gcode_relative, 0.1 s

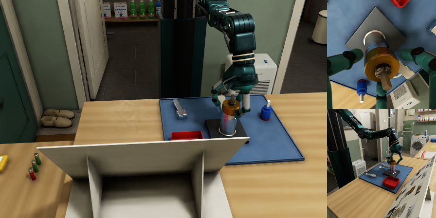R 616 1 1011, -20 -3 -98, -97 -15 20, 66, tips 0 -41 152, 36 21 153, -35 20 152. Base. Camera 1336 -332 1546, -80 13 -58, 16 99 0

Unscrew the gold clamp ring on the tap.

G91 G1 X0.0 Y0.0 Z0.0 A0.0 B0.0 C0.0 S64.9
M100 (index) -1.6 -0.7 0.0
M100 (middle) 1.8 -1.1 0.6
